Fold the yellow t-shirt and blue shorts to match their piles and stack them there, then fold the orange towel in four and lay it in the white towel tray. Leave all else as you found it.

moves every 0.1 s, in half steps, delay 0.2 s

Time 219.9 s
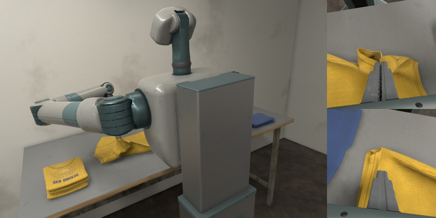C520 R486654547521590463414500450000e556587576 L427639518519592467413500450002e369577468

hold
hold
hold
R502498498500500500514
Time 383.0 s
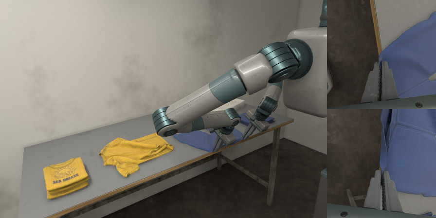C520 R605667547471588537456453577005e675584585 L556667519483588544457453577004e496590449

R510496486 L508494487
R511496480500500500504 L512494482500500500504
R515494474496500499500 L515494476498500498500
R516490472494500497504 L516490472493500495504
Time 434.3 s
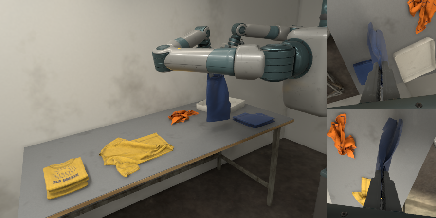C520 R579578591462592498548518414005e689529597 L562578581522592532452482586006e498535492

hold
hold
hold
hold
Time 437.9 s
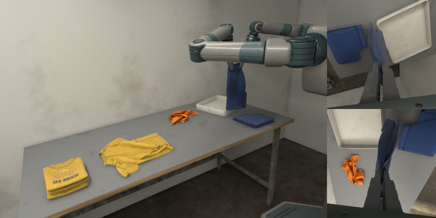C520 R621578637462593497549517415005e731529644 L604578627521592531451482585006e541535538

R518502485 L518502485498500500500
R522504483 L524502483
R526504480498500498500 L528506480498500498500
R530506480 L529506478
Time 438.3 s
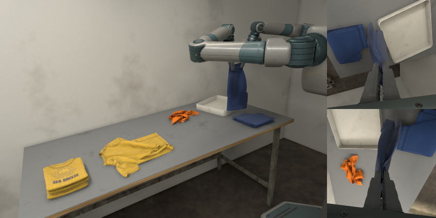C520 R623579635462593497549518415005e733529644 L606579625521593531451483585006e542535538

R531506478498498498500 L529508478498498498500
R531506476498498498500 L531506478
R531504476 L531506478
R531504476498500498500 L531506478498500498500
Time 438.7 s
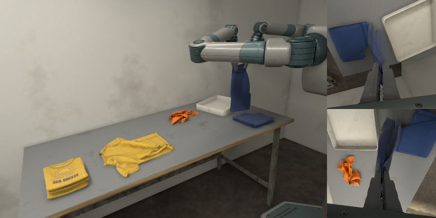C520 R628580632463593496550516415005e737530644 L611580622522593530450484585006e542535538

R529504478498500498500 L529506478
R526504480 L528506480496500499500
R522504483498498498500 L524504483
R518504483 L520504485
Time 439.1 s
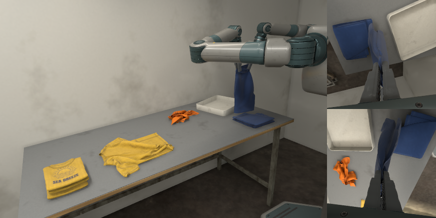C520 R633581629464593495550515415005e741531644 L616582618522593529450485585006e542536539

R513502488 L514502488
R507498493498500500500
hold
hold
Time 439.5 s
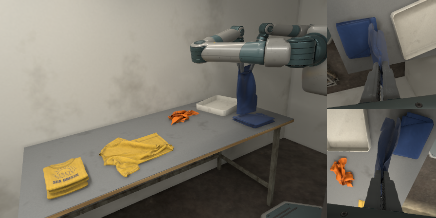C520 R635582627464593494551514415005e743532644 L618582617523593528450486585006e543536540

R502498498
hold
hold
hold
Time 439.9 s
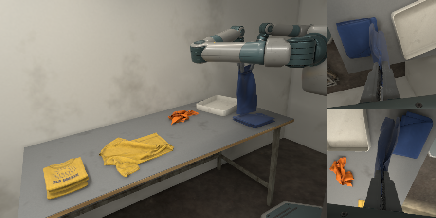C520 R635582627464593494551514415005e743532644 L618582617523593528450486585006e543536540

R501498496
hold
hold
hold
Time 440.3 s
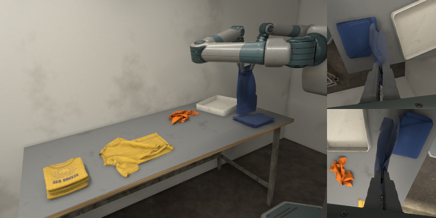C520 R635582627464593494551514415005e743532644 L619582617523593528450486585006e543536540

hold
hold
hold
hold
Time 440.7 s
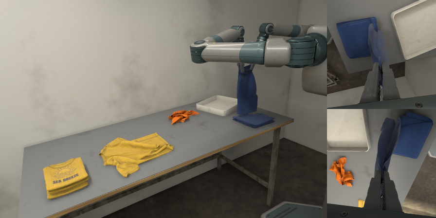C520 R635582627464593494551514415005e743532644 L618582617523593528450486585006e543536540

hold
hold
hold
hold
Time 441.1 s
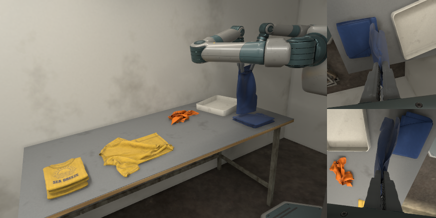C520 R635582627464593494551514415005e743532644 L618582617523593528450486585006e543536540

hold
hold
hold
hold
hold
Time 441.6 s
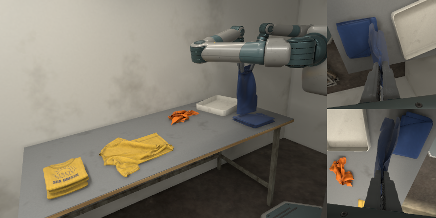C520 R635582627464593494551514415005e743532644 L618582617523593528450486585006e543536540

R501504496 L501504496
R503512494 L503512494
R505520491 L505520491
R507524489 L505524489
R508526487 L508526485
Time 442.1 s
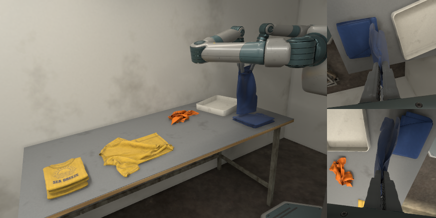C520 R636583626464593494551514415005e743533644 L619584616523593528450486585006e543537540

R510528483e502514500 L510528483
R511528476e504508499 L511528478
R514526472e508512499 L515528474e497516494
R520526467 L518528467e497514494
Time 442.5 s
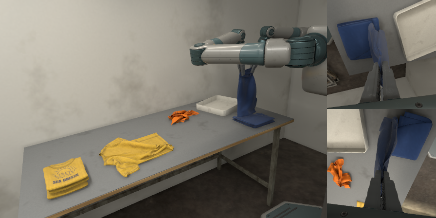C520 R637588624464593494551514415005e744535644 L620588614523593528450486585006e542540539

R521526463 L521526463
R523530461 L523528461
R523532461 L525530458
R523534461 L523532461
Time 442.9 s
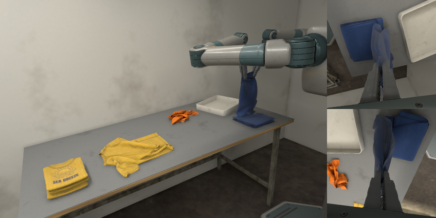C520 R640593619464593494550514415005e746537644 L623593609522593529450486585006e542543538

R523534461 L523534461
R523534461 L523536461
R523536461 L523536461
R523536461498500498500 L523536462498500498500
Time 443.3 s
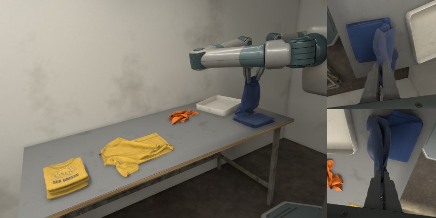C520 R643599613464593494550514415005e748541644 L626599603522593529450486585006e541547537

R523536461495500497500 L521536463
R521536463495500497500 L521536463495500497500
R519534465495500497500 L519534465494500497500
R518532467494500497500 L520532467494500497500
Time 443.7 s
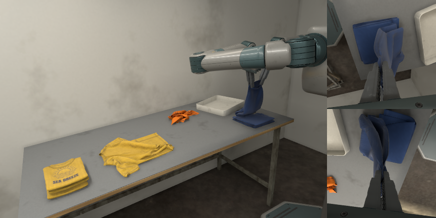C520 R647605607465593493551512415005e749545644 L630606597523593528450487585006e541551536

R518530469 L518532469494500497500
R516528472495500497500 L516530472495500497500
R517528473495500497500 L516528472495500497500
R515524476495500497500 L513524474
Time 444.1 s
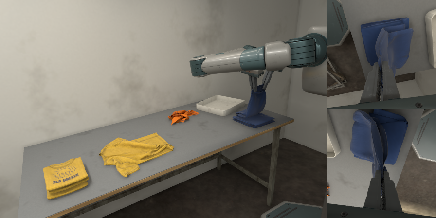C520 R650611602466594490551509414004e750549643 L633611592525594524449491586006e542555536

R513522478 L511522476496500499500
R511518480496500499500 L509520481496500499500
R510516483 L510516484
L507510489498500498500
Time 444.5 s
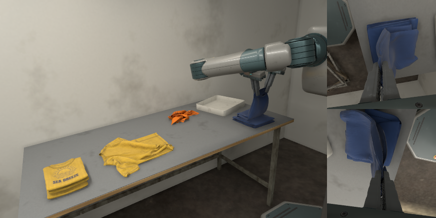C520 R652616598468594488551506414004e751552643 L635616588526594523449494586006e542559535

R503504492
R501500496
L501498496
hold
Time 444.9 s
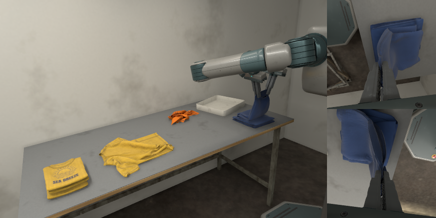C520 R653617597468594487551505414004e751553643 L636618587527594521449495586006e542560535

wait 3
R503498494 L503498494
R505498489500500498500 L505498489
R506498485498500498500 L506498485498500498500
R508498483e498494500 L508498483
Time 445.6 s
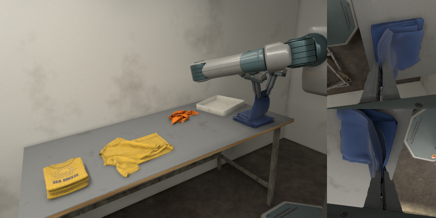C520 R653617596468594487551505414004e751554643 L636618586527594521449495586006e542560535

R509498481496500499500 L509498481498500498500
R511498478 L509498479498500498500
R511498476495500497500 L511500476496500499500
R511498474 L511498476496500499500
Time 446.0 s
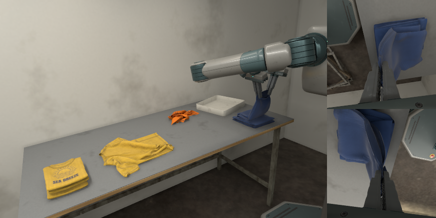C520 R655617594469594485551504414004e751553643 L638618584528594520449496586006e542560534

R509498477 L511498476
R509498479498500498500 L509498479498500498500
R510498483498500498500 L510500483498500498500
R508498485498500498500 L508500485498500498500
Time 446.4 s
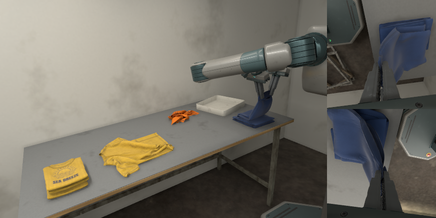C520 R656617590470594484551502414004e750553643 L639618580528594519449498586006e542561535

R507498489498500498500
L503498494
hold
hold
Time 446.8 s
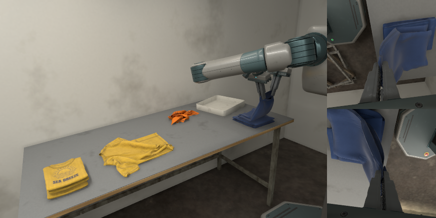C520 R657617588471594483551500414004e750553643 L640618578529594518449500586006e543561534

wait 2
R501500494 L503498495498500500500
R503500490498500500500 L503498492498500498500
R506500485498500498500 L504498485498500498500
R508498483496500499500 L505498481498500498500
R507498481 L507498479496500499500
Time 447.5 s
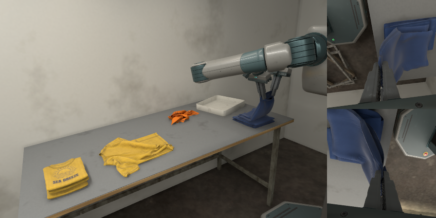C520 R658618587471594482551499414004e750554643 L641618577530594517449501586006e543561534

R507498481495500497500 L509498479495500497500
R507498479495500497500 L509498479495500497500
R509498479495500497500 L509498479495500497500
R507498477495500497500 L507498479496500499500
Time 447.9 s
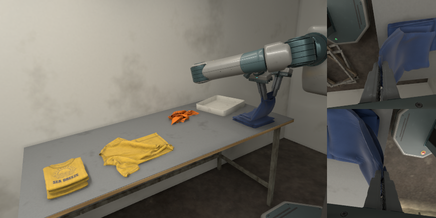C520 R659617584472594480551497414004e749554643 L642618574531594515449503586006e542562534

R507498479 L507498479496500499500
R505498481496500499500 L506500483496500499500
R506498485 L506500485
R505498489 L505498489498500498500
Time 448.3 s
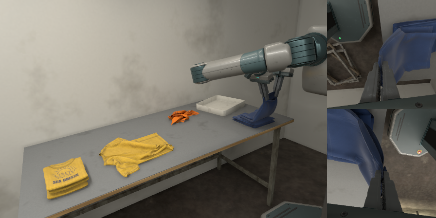C520 R660617581474594478551494414004e748555643 L643618571532594513449506586006e542562534

hold
L501498496
hold
hold
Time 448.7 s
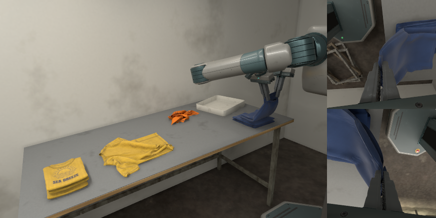C520 R660617580474594477551493414004e748555643 L643618570533594512449507586006e542563533

R495500507500500498500 L495498507498500500500
R490500517498500498500 L490500516498500498500
R485500526495500497500 L485500526496500499500
R482500533495500497500 L482502533495500497500
R479500537494500497500 L479502539494500497500e495492497
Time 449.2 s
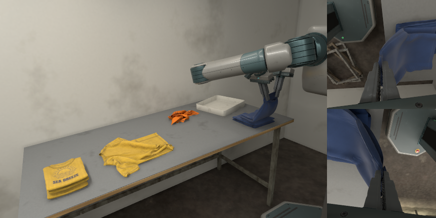C520 R659618582474594476551492414004e748555643 L642618571533594511449508586006e542562533

R477502541494500497500 L478504543494500497500e496492499
R476504546494500497500 L476506546493500495500e498490500
R475506550494500497500 L474508548493500495500e500498500
R471510552491500495500 L471510552491498495500
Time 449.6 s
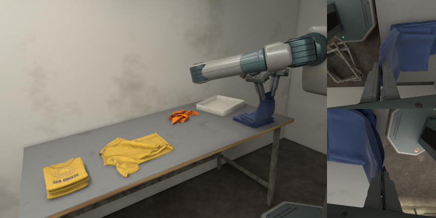C520 R656618588477593473551488415004e748554643 L639619578535593507450512586006e541561533

R469512555491500493500 L469512555491498495500
R469518557489500493500 L469518557489500493500
R470524559487502492500 L469524557487500492500
R470532559485502492500 L469532557484500490500
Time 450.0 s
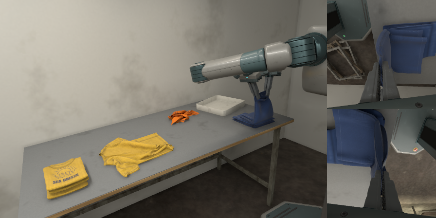C520 R651620597480592467550481416004e746555643 L634621587538593502450518585006e542561533

R467538557484500490500 L469538557484500490500
R469544555484500490500e451524497 L469542555484500490500
R469546553484500490500 L471544552485498492500
R473550550484502490500 L472548548485498492500
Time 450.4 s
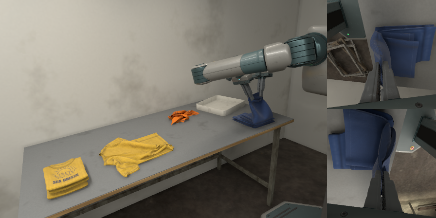C520 R645626607485590459549471418004e739559642 L628626597543590494452529583006e545565537

R476552546485502492500 L474550544485500492500
R479554541485500492500 L477552541485500492500
R481554537487500492500 L481554539485500492500
R482556533487500492500 L483554535487500492500
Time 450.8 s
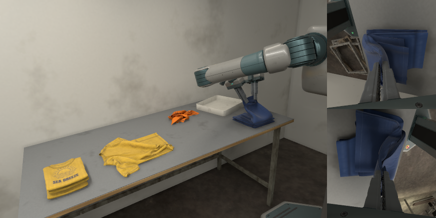C520 R640635616489586450547460421004e731565641 L623635606548586485453540579006e551570542

R484554528487500492500 L484552530487500494500
R487550524489500491500 L487550524489498493500
R491546519489500493500 L489546522489498493500e543520536
R492542517491500493500 L492542517489500495500
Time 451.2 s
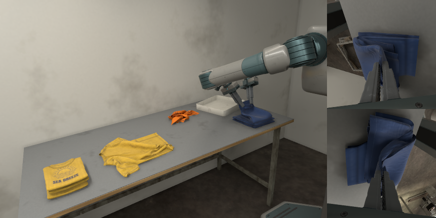C520 R637644622494582443545451425004e721571638 L620644612553582478456549575006e558576548

R492540515491500495500 L494538515491500495500
R494534513493500495500 L496534513492500497500
R495528509495500495500 L495530509494500497500
R498518502497500496500 L497518505
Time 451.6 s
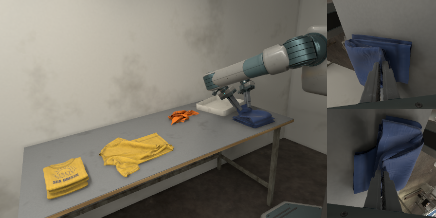C520 R636652625497578438543445428004e713575634 L619651615556578473458555572006e564579552

R500508500
hold
hold
hold
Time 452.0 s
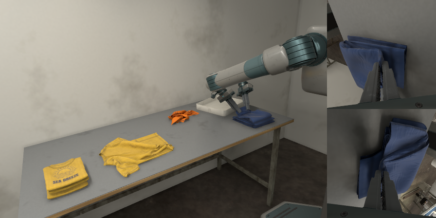C520 R635655626498577436542443429004e710577633 L618655616557577471458557571006e566580554

R498506500498500498500 L498508500498500500500
R494512501496500499500 L494514501496500499500
R494518503495500497500 L494520501495500497500
R496518503495500497500 L496518501495500497500
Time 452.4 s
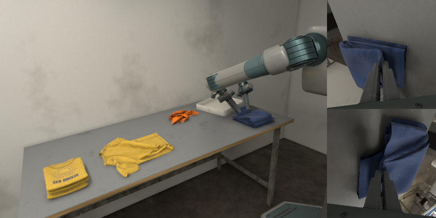C520 R635655626498577436542442430004e708578632 L618655616557577471458557570006e568580555

R498516502 L498514500
L500510500
R502506500
hold
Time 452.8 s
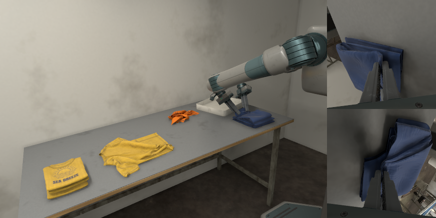C520 R634658627500575433541439432005e703579630 L617658617558575469459560569006e571582557

hold
hold
R500502498502500500514 L500502500500500500508
R500502500502500502518 L498502502500500502516
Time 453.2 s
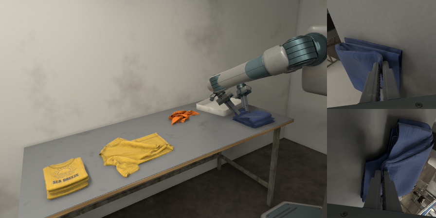C520 R634658628500575433541439432005e703579630 L617659617558575469459560569007e571582557

R497502506505500503500 L497502506505500503500
R493504511509500505504 L496504513509500505503
R489504520511500507500e494488501 L491504519513500506500
R485506526515500508500 L485506526515500508500
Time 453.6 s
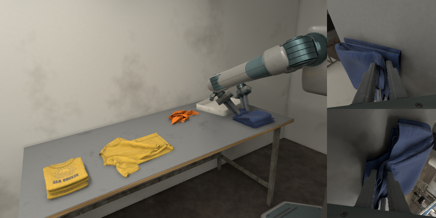C520 R633658628499576435541441431025e703579630 L616659618557576469459559569025e572581557

R482508529516500510500 L484508528515500508500
R482508531518500512500 L484508530516500510500
R482508531518500512500 L484508530517500510500
R482508531518502512504 L484508530517500510504
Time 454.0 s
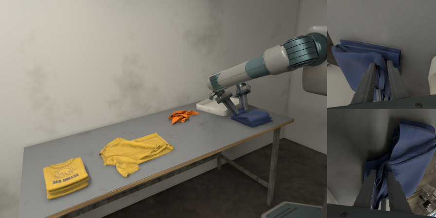C520 R631659632496580441544448427024e703577631 L614659622554581475456552574024e571580557

R482502531517502510500 L484502528517500510500
R482496529517502510506 L484496528517500510507
R483480527520500511500 L485480526519500509500e472474488
R487462522522500513507 L487462522522498511507e462470485
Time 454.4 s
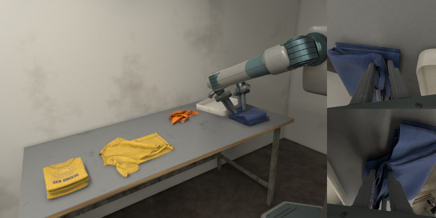C520 R628659637491585448546457422031e705575632 L611659627549585483454542578031e569579557

R494432513524500515500 L491432511524498513500e446458473
R500408500524500515506e569440535 L498406502526500515506e441448468
R509390489525500517500e576432536 L507390489526500515500e437440464
R513384478525500517506 L513384480526500515506
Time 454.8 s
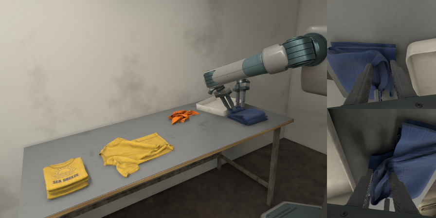C520 R626650640485590460549472417044e715569637 L609651630543590494451528582044e560572552

R520386467524500515500 L520388467524500513500
R523396459522500515500 L523396461524500513500
R517426465516500510500 L520426467
L513460480509502505500
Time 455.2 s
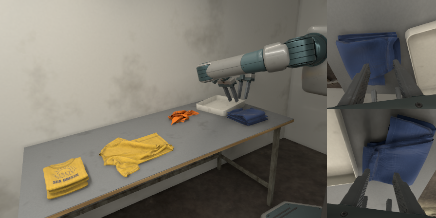C520 R629632636476594474550489414050e729557642 L612632626534594508449511585050e550562545

R505486491
hold
L500498500500500498500
hold
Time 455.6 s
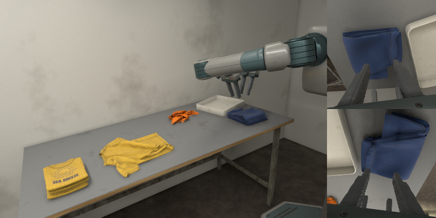C520 R630627634474594477550493414050e733554643 L613627624532594512449507586050e548559543

R502498498500502500495 L497492490500496500500
R500500502500508498500 L487486482498492502500
R501504506501516496496 L476478475496486503500
R501506508501522494500 L469474468494482503500
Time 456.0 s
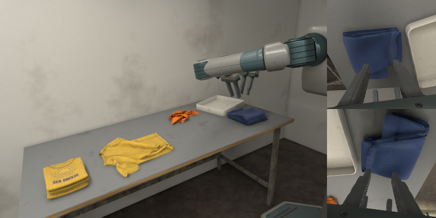C520 R630627634474594477549493413045e733554643 L612626623532594512448507585050e547559542

R501506510501526494495e494492501 L465470462493478505500
R502506512499528492500 L459468455493474505500
R502508514499530492495 L457466451493472505500e470468462
R502512516499532492500 L453466450491470505500
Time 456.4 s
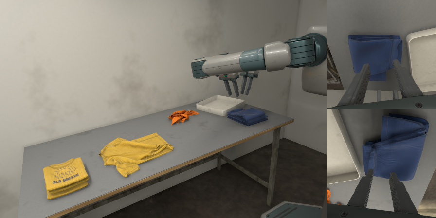C520 R630628636474595481536491407036e732553643 L607622617528595512438508578050e542555536

R500512516501534492496 L450466446491468505500
R500512518501536490500 L446468445489468506500
R502514518501538490495 L444468443489466508500
R502514518501540490500 L443470441489466508500
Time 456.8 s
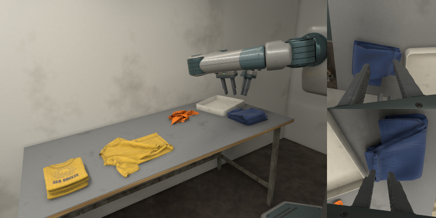C520 R630631639476596486517490402027e731553643 L598616609523596513424510564050e537550528

R503516520501542490495 L445474441489464508500
R503518520501542490500 L448478443489466508500
R503520522499542490495 L448482445491466505500
R503520522500544488500e473502498 L448484445491466505500e483480452
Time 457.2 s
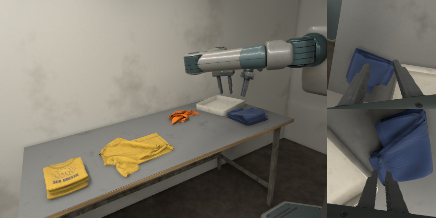C520 R630633643479597491493489401017e729553643 L589612599517598511412510547050e533546519

R503520522500544488497e469502496 L450486446491468505500
R503520522500544488500e469502496 L452488448491470505500
R503522522501542490493e471506496 L457492451491472505500
R503524522501542490500e467510494 L460494457491474505500
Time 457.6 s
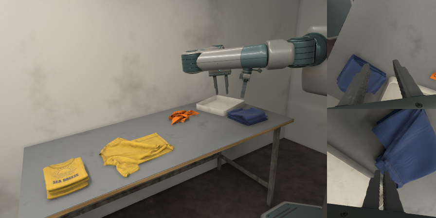C520 R631637647484599495467490406007e725553643 L580610590512599509405509529050e529543510

R501522520501542490500e471508494 L465496462493476505500
R503522520501540490500 L467498466493480505500
R504522518501538490500 L478498473495486505500
R504522518501536490500 L488498484496492503500
